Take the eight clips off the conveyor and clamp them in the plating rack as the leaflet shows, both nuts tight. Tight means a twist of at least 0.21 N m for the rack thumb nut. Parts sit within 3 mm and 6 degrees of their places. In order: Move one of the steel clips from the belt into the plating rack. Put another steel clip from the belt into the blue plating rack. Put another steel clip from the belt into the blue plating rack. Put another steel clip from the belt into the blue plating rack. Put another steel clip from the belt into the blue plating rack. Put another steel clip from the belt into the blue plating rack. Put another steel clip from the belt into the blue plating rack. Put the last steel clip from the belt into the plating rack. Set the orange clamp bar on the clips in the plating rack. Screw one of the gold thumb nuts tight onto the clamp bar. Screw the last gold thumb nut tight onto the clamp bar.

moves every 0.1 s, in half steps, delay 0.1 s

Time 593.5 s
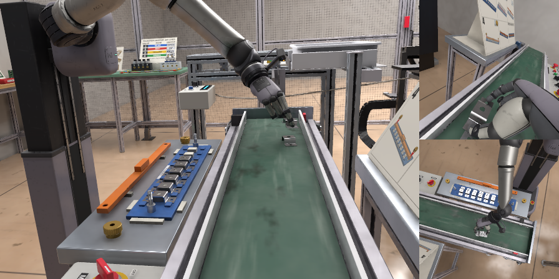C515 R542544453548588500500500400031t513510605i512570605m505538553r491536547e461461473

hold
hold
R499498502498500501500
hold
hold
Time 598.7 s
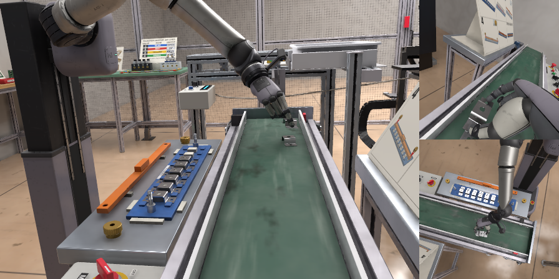C515 R542544452548588499499500400031t513510605i512570605m505538553r491536547e461461473

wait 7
R499498502498498501500
hold
hold
R499496502499500498500
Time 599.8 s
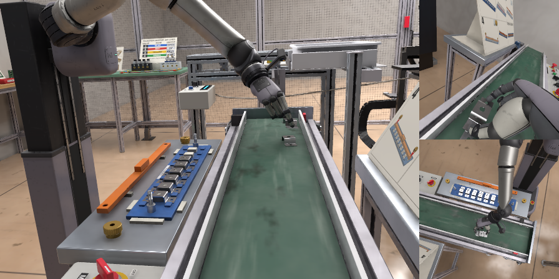C515 R542544452548588499499500400031t513510605i512570605m505538553r491536547e461461473

hold
hold
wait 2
R497498503500502500500
hold
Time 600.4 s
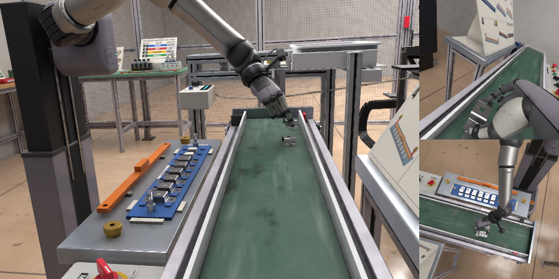C515 R542544452548588499499500400031t513510605i512570605m505538553r491536547e461461473

R499498502
hold
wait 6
R497498503501498502500
hold
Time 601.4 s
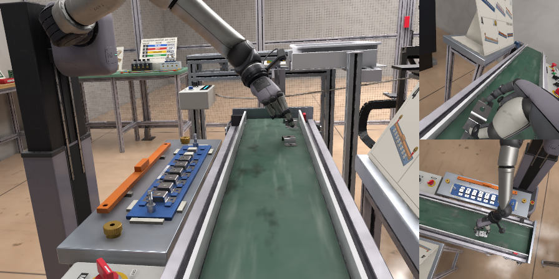C515 R542544452548588499499500400031t513510605i512570605m505538553r491536547e461461473

R499496502
hold
hold
hold
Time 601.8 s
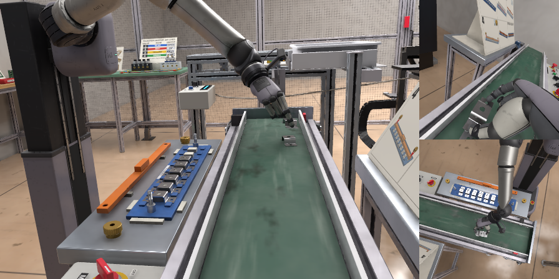C515 R542544452547588500499500400031t513510605i512570605m505538553r491536547e461461473

hold
R499498502499502498500
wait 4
R497498503500498500500
hold
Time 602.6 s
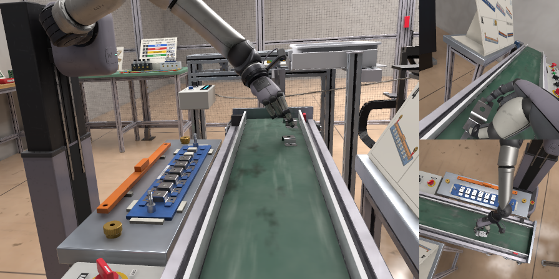C515 R542544452548588499499500400031t513510605i512570605m505538553r491536547e461461473

hold
hold
R499496504
R499496504498498501500
hold
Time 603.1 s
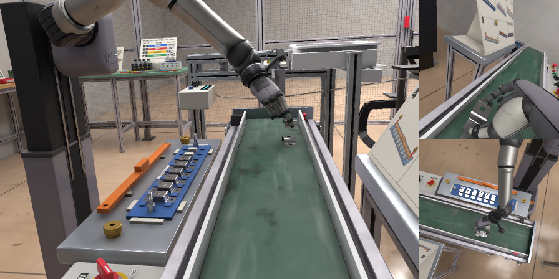C515 R542544452548588500499500400031t513510605i512570605m505538553r491536547e461461473

hold
R499498502500500500500
R499498502500502500500
hold
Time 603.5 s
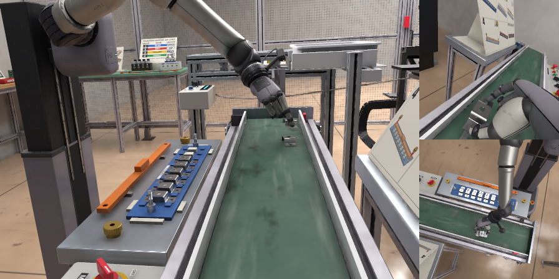C515 R542544453548588500500500400031t513510605i512570605m505538553r491536547e461461473

hold
hold
R498498501
R498498501502498499500
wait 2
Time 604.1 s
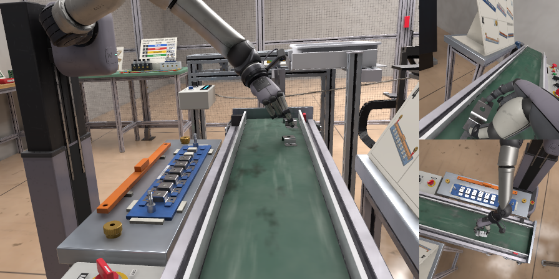C515 R542544452548588500500500400031t513510605i512570605m505538553r491536547e461461473

hold
R499496504498502499500
hold
hold
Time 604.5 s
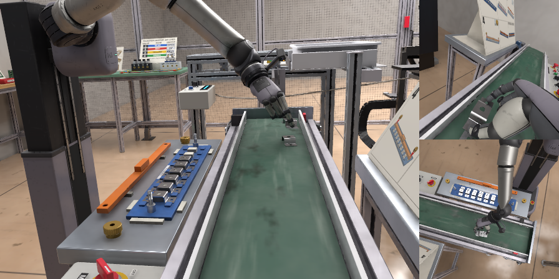C515 R542544452548588500500500400031t513510605i512570605m505538553r491536547e461461473

hold
R498498501500502500500
hold
R499498502500502500500
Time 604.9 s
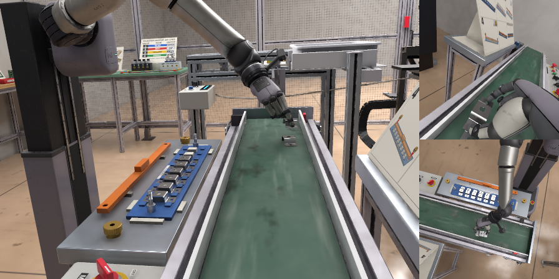C515 R542544452548588499499500400031t513510605i512570605m505538553r491536547e461461473

hold
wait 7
R496496501
hold
hold
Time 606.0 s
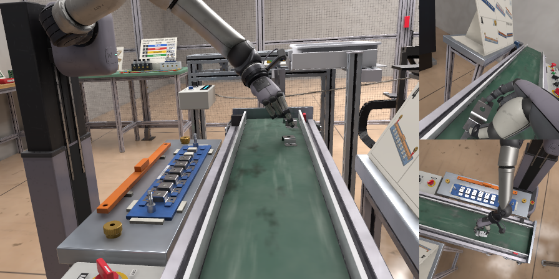C515 R542544452548588499498500400031t513510605i512570605m505538553r491536547e461461473

hold
R499498504501498502500
hold
hold
hold
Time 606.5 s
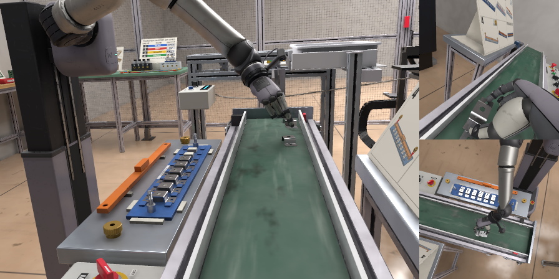C515 R542544453547588500499500400031t513510605i512570605m505538553r491536547e461461473

R501498502499502498500
hold
hold
hold
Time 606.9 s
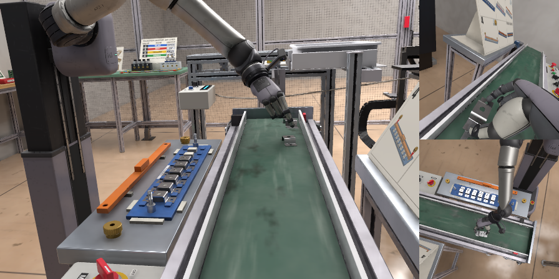C515 R542544452548588499498500400031t513510605i512570605m505538553r491536547e461462473

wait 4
R496496501
hold
hold
hold
R499498504500496500500
R499498504500494500500
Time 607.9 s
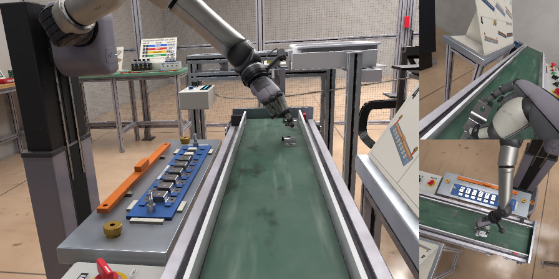C515 R542544452548588499498500400031t513510605i512570605m505538553r491536547e461461473

hold
hold
hold
hold
hold
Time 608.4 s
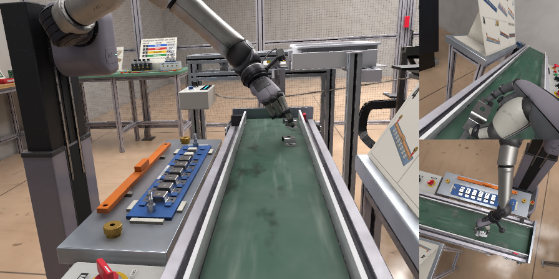C515 R542544453548588500501500400031t513510605i512570605m505538553r491536547e461461472

hold
R499496502500502500500
R499496502500504500500
hold
R499498502
hold
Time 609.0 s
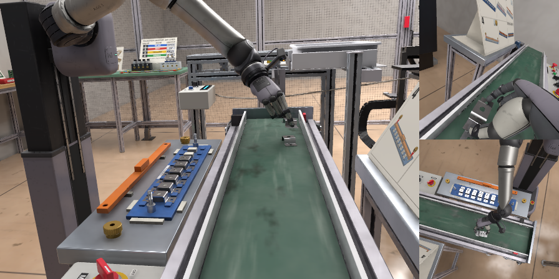C515 R542544452548588500499500400031t513510605i512570605m505538553r491536547e461461473

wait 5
R497498503498502499500
hold
hold
R499498502500500500500
